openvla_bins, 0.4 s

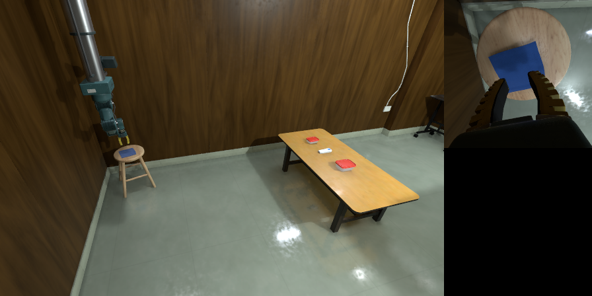R -961 -43 2185, 0 85 52, 88 -25 40, 42. Base. Camera 1212, 0 -85 -53

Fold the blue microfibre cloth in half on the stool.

134 168 139 129 124 125 115 128 128 128
